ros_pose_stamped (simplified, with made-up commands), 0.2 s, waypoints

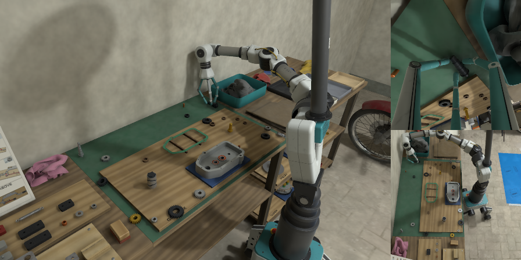R 675 -366 22, -25 8 -96, -96 -14 24, 39, tips 0 -26 200, 22 13 199, -23 13 199. Base. Camera -42 1008 872, 42 -71 -56, -85 -53 3
pose: {position: {x: 0.6751, y: -0.3665, z: 0.0222}, orientation: {x: 0.743, y: -0.655, z: -0.123, w: 0.054}}
gripper: {position: 0.0392}
thumb: {thumb_x: 0.0000, thumb_y: -0.0262, thumb_z: 0.1996}
index: {index_x: 0.0224, index_y: 0.0130, index_z: 0.1994}
middle: {middle_x: -0.0225, middle_y: 0.0130, middle_z: 0.1995}
base: {forward: 0.0000, left: 0.0000, turn_left: 0.000}

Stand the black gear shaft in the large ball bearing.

pose: {position: {x: 0.6746, y: -0.3671, z: 0.0181}, orientation: {x: 0.743, y: -0.655, z: -0.123, w: 0.054}}
gripper: {position: 0.0385}
thumb: {thumb_x: 0.0000, thumb_y: -0.0252, thumb_z: 0.1996}
index: {index_x: 0.0226, index_y: 0.0133, index_z: 0.1995}
middle: {middle_x: -0.0225, middle_y: 0.0125, middle_z: 0.1994}
base: {forward: 0.0000, left: 0.0001, turn_left: 0.000}
